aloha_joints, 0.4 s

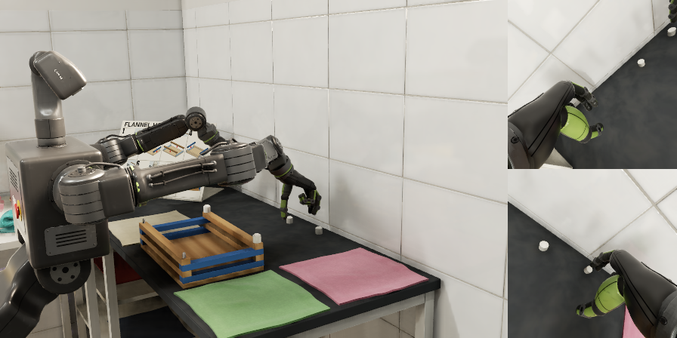R joints 96 8 -101 57 -110 62 -123, 671 -28 73, -1 0 -100, 100 -1 -1, 80, tips 15 -1 125, 23 94 125, 7 94 125, -10 40 66, -21 39 59. L joints 78 47 -58 81 64 -76 21, 619 288 129, 0 0 -100, -99 14 0, 32, tips 15 -23 124, 23 -70 125, 6 -70 125, -10 -40 66, -21 -39 60. Torso joints 304. Base. Camera -204 -1356 549, 47 86 -21, 87 -49 -3
[1.356, 0.813, -1.009, 1.422, 1.118, -1.333, 0.367, 0.34, 0.015, -0.023, 0.124, 0.023, -0.070, 0.125, 0.006, -0.070, 0.125, -0.010, -0.040, 0.066, -0.021, -0.039, 0.060, 1.679, 0.146, -1.759, 1.001, -1.914, 1.090, -2.147, 0.83, 0.015, -0.001, 0.125, 0.023, 0.094, 0.125, 0.007, 0.094, 0.125, -0.010, 0.040, 0.066, -0.021, 0.039, 0.059, 0.304, 0.000, 0.000, 0.000]

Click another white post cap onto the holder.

[1.356, 0.814, -1.009, 1.423, 1.118, -1.334, 0.368, 0.34, 0.015, -0.023, 0.124, 0.023, -0.070, 0.125, 0.006, -0.070, 0.125, -0.010, -0.040, 0.066, -0.021, -0.039, 0.060, 1.612, 0.080, -1.753, 0.787, -1.893, 1.009, -2.280, 0.83, 0.015, -0.001, 0.124, 0.023, 0.094, 0.125, 0.007, 0.095, 0.125, -0.010, 0.040, 0.065, -0.021, 0.039, 0.059, 0.304, 0.000, 0.000, 0.000]
